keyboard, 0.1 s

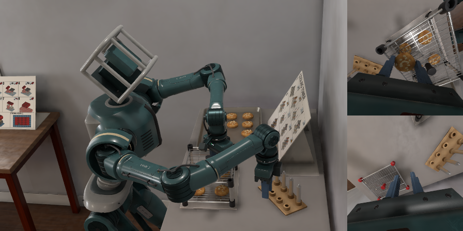R 194 946 1142, 0 100 0, 43 0 90, 29. L 59 981 1347, 0 100 0, -59 0 81, 52. Base. Camera 1127, -5 49 87, 99 11 0

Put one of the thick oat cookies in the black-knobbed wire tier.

L> d1 f1 x1
